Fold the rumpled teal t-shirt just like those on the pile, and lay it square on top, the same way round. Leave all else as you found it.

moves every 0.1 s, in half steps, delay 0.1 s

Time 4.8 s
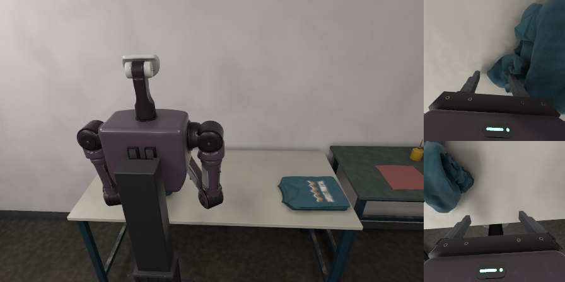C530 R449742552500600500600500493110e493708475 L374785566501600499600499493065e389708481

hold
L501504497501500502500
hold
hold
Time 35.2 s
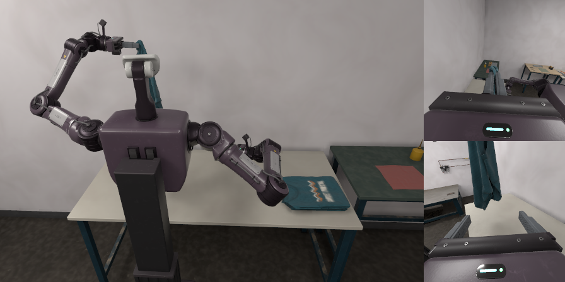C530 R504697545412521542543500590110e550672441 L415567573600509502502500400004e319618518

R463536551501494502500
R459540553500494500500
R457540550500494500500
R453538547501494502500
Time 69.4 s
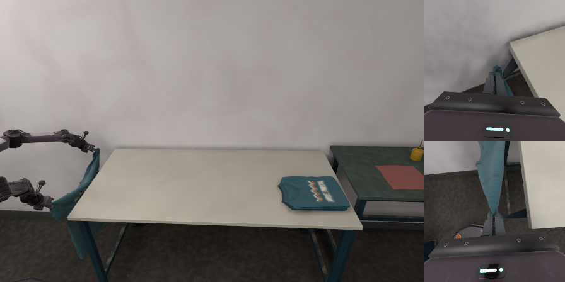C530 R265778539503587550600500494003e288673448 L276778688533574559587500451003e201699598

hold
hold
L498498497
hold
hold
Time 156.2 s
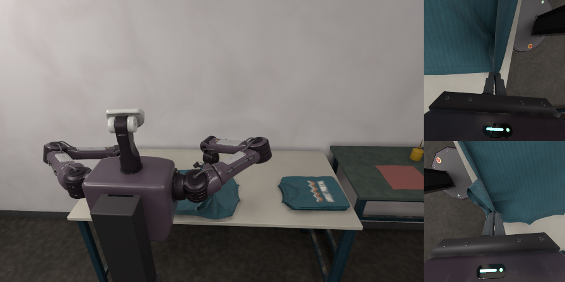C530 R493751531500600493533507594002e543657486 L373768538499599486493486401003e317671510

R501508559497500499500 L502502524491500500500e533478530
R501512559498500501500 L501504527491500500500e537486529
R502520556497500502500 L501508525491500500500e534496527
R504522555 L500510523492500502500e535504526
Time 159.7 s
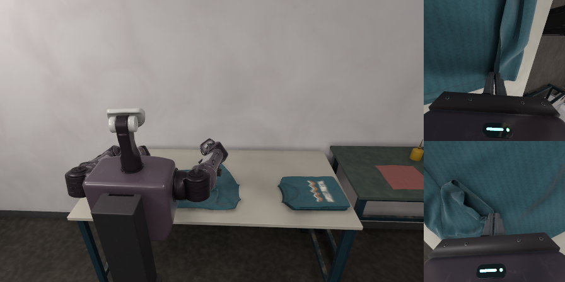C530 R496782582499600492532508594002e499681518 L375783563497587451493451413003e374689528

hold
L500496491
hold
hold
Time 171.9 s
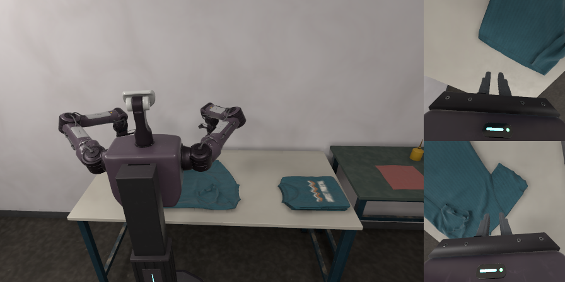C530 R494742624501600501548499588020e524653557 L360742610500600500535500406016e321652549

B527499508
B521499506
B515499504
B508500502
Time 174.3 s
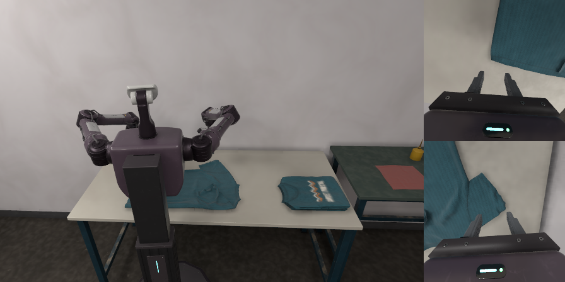C530 R495761649501600507506493600055e518663579 L372761630500600500505500400046e335661574

R511534515504478500500 L531536514500518500500
R508522509503484498500 L521526509502512499500
R501510502503490498500 L511512503502506499500
hold
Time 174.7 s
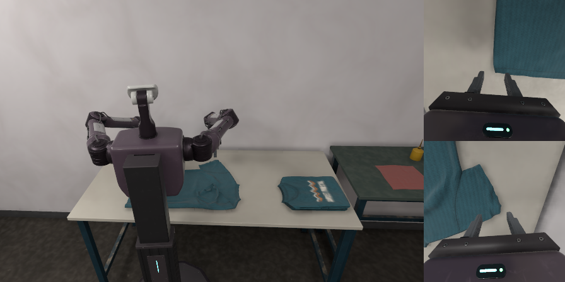C530 R498768652501600510491491599055e517666579 L378768633500600499494500400046e341665577

hold
hold
R500508500496500500493 L498508497500500500503
R501520502494500501500 L500518496498500501500
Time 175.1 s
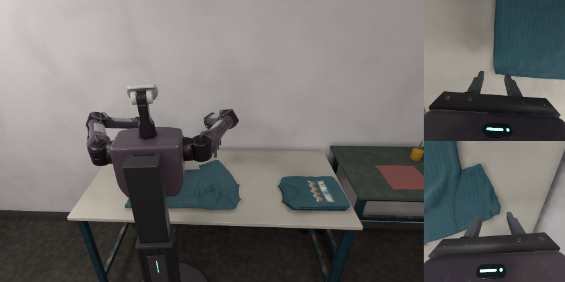C530 R498768652501599511489489599055e517666579 L379768633500600500493500400046e341665577

R502532503491502500500 L497532495497500502500e520516511
R503538505487502501500 L498540492496500500500e523520512
R504542502485500502500 L495542491496500500495
R504542500487500501500 L496540493496500500500
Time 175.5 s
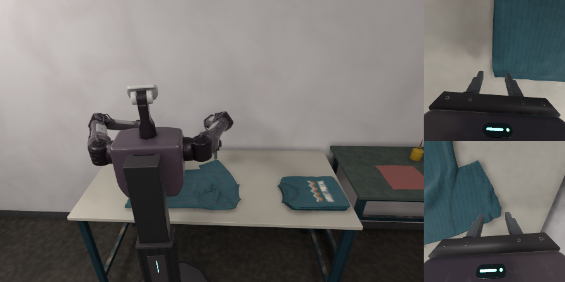C530 R498776654500600501490499599048e504675584 L378776632500600497493497400049e345669579

R503536498491502500500 L496532493496500500500
R497518499496500500500e420572497 L499522494498500501506
R497504499
L500500496500500500500
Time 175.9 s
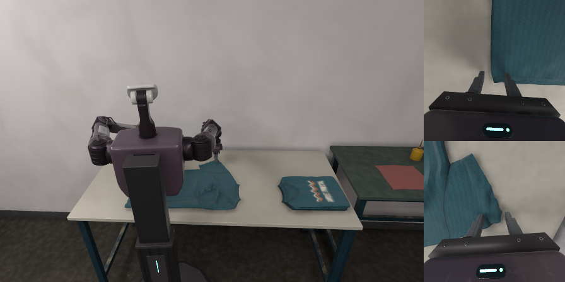C530 R499783655499600494490505599048e489688585 L378783632499600494493494400044e347673580

hold
R501496490500500500500
hold
hold
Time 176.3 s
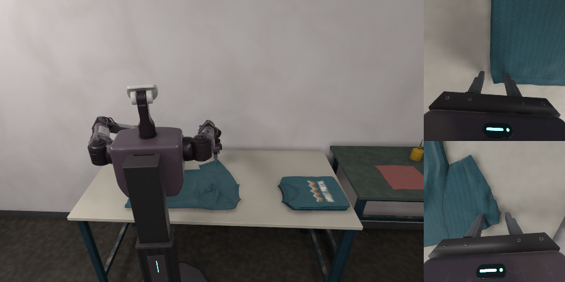C530 R499783655499600494490506599048e489688585 L378783632499600494493494400044e347673580

hold
hold
R500498491 L499502498
R500500491 L499504498
R500504491 L500506496
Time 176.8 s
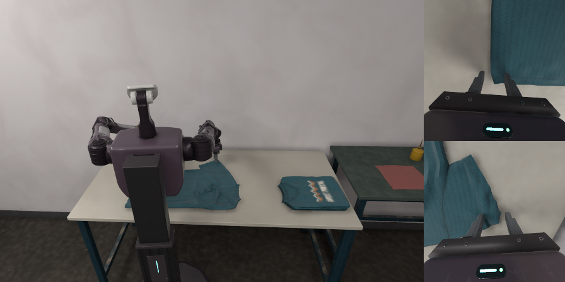C530 R499783655499600494490506599048e489688585 L378783632499600494493494400044e347673580

R500506491 L498508497
R500508491 L499510498499500498500
R498508492502500499500e497506499 L500508500
R498504492e501500502 L501506497
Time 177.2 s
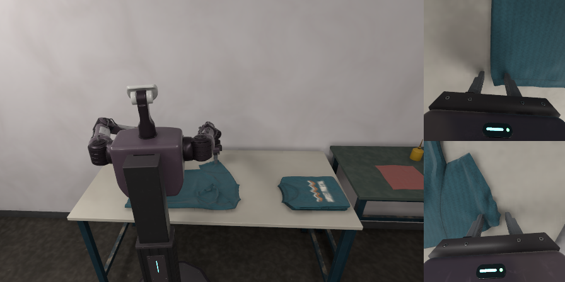C530 R499786655499600494490505599048e488690585 L378785632500600494493494400044e348675580

R500500493e503500501 L500504496
Re498502501
hold
hold
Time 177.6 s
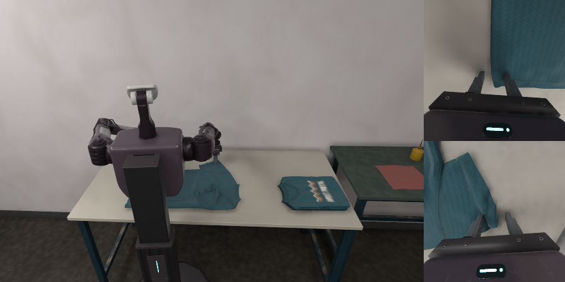C530 R499786656500600495490505599048e489689585 L378786632500600494493494400044e348675580

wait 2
R500498491
R499496489
R499496487
R500496488
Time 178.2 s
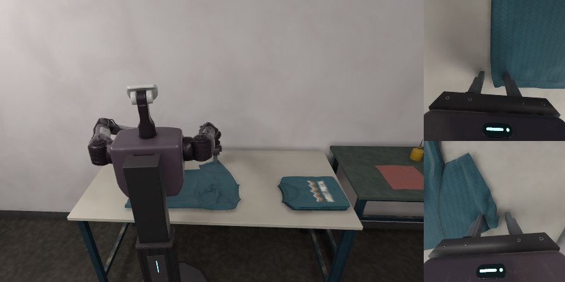C530 R498786655500600495490505599048e490688585 L378786632500600494493494400044e348675580

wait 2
L499500498
R500500491 L499502498
R500504491 L500504496
R500504491 L500506496
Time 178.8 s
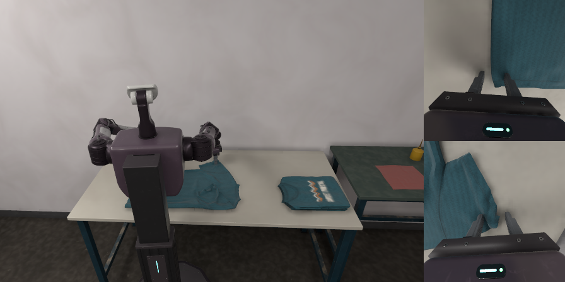C530 R498787655500600495490505599048e490688585 L378786632500600494493494400044e348676580

R500506491
hold
hold
R500504491
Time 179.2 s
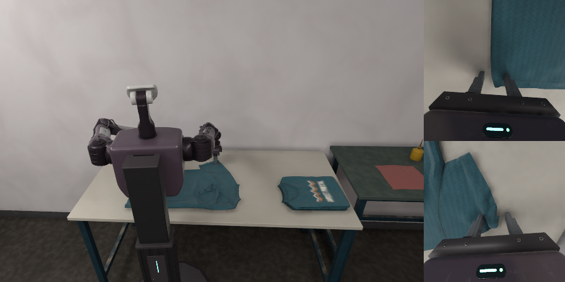C530 R498787655500600495490505599048e490689585 L378786632500600495493495400044e348676580

hold
hold
hold
L500504496
hold
hold
R500504491500500500476 L500504496498500501478
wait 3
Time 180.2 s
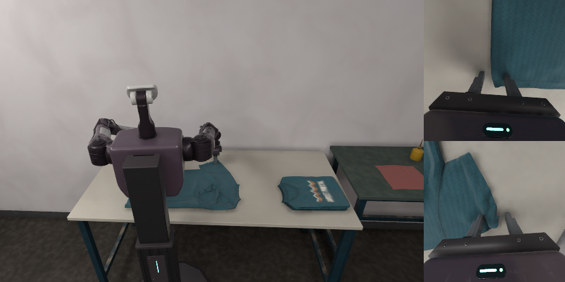C530 R498787655500600495490505599048e490688585 L378786632500600494493494400044e349676580

hold
R499504494
R500504496500500500497
hold
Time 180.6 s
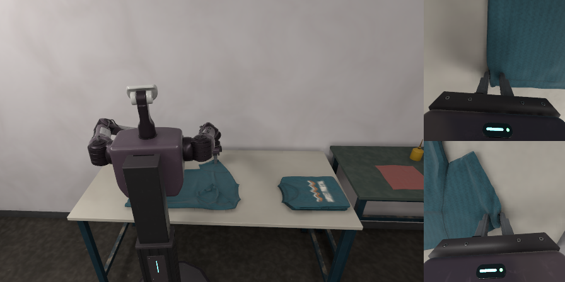C530 R499786655500600494490506599022e489689585 L378786632500600494493494400022e349676580

hold
R499504494 L500506496
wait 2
R499502494501500502505 L499504498
hold
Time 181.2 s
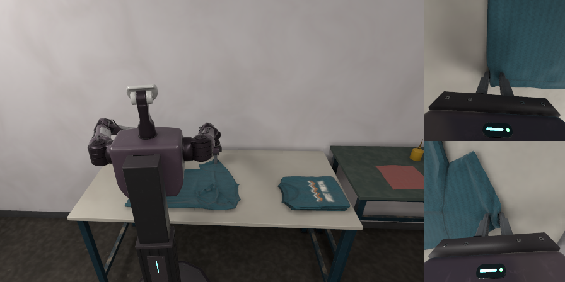C530 R499786655500600494490506599022e489689585 L378786632500600494493494400022e349676580

R499504494 L500506496
hold
R499504494502500499505
R499504494500500500496
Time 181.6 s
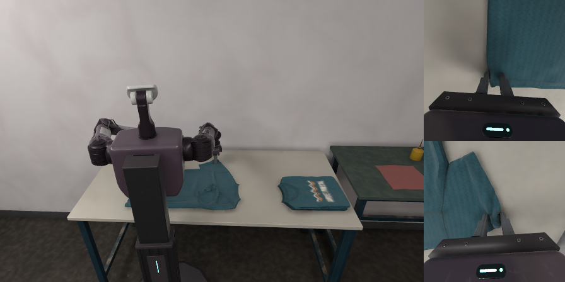C530 R498786655500600495490505599027e489689585 L378787632500600494493494400022e349676580

hold
hold
hold
hold
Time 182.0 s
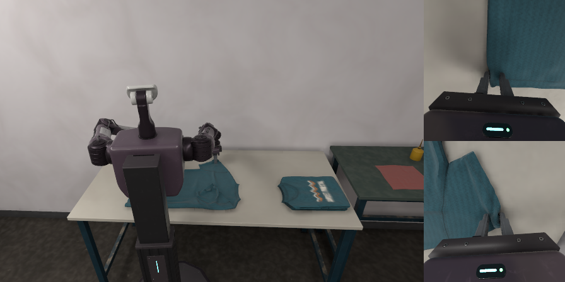C530 R498786655500600494490506599023e489689585 L378787632500600494493494400022e349676580

hold
R499504494502500499490 L498504497500500500490
R499502494502500499490 L499504498500500500490
R499504494501500502493 L499504498500500500490
R499502494501500502493
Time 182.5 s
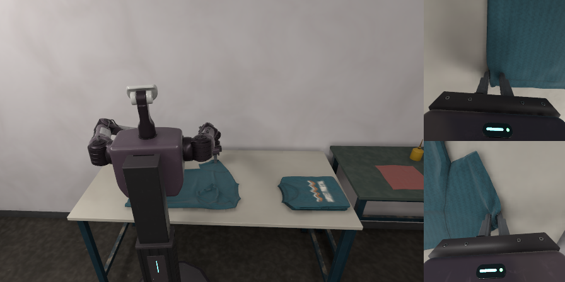C530 R498786655501600495490505599013e489689585 L378787632500600493493493400022e349676580

R499502494500500500493
L499506498502500499494
L499504498502500499494
hold
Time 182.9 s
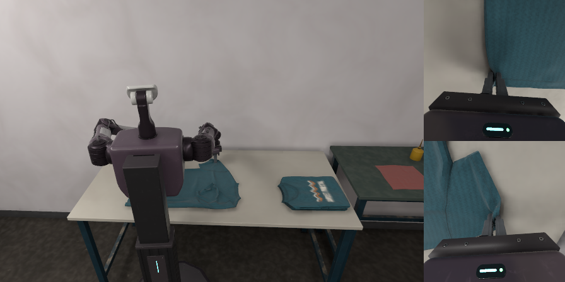C530 R498786655500600494490506599005e489689585 L378786632500600493493494400005e349676580

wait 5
L498502497
hold
L499504498500500500495
hold
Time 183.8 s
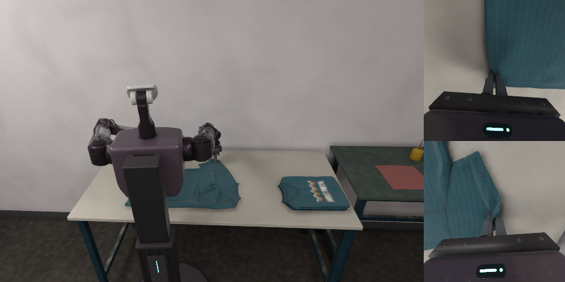C530 R498786655500600494490506599005e489689585 L378786632500600494493494400005e348676580

hold
hold
hold
hold
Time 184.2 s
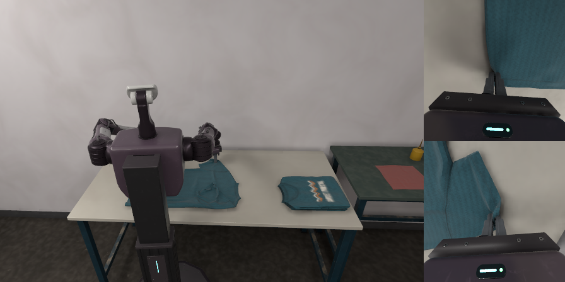C530 R498786655500600494490506599005e489689585 L378786632500600494493494400003e348676580

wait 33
R500500493503500501500
R501498490504500500500 L501502497503500501500
R503496489505500501500 L500498496504500500500
R501490490507498500500 L500494496504500500500
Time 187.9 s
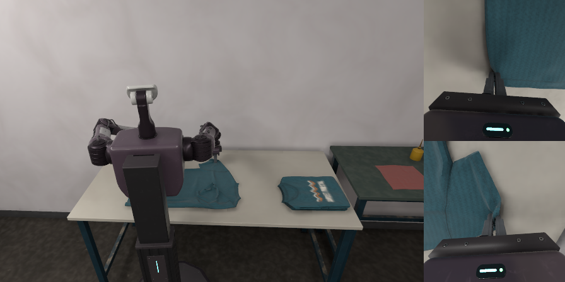C530 R499786655500600496490504599005e491687585 L378786632500600494493494400003e348676580

R500486491509498500500 L497490495505500501500
R500484491507500500500 L497488495507500500500
R500486491507500500500 L500490496
R499490494 L498492497
